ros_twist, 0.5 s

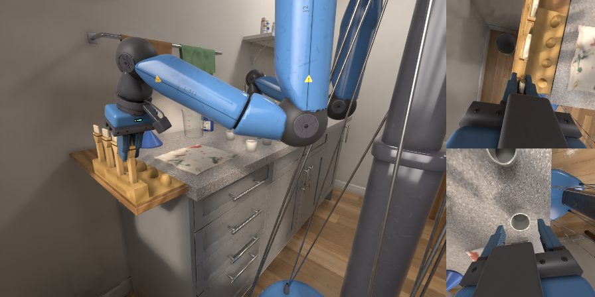R 384 -154 986, 0 0 -100, -100 -1 0, 70. L 381 374 1033, 42 0 -91, 2 -100 0, 17. Base. Camera -110 573 1199, 64 -70 -31, -74 -68 1

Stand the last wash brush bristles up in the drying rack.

right_twist: {linear: {x: 0.000, y: 0.000, z: 0.000}, angular: {x: 0.00, y: 0.00, z: 0.00}}
right_gripper: {position: 0.070}
left_twist: {linear: {x: 0.001, y: 0.001, z: -0.010}, angular: {x: 0.00, y: 0.00, z: 0.00}}
left_gripper: {position: 0.000}
cmd_vel: {linear: {x: 0.000, y: 0.000}, angular: {z: 0.000}}
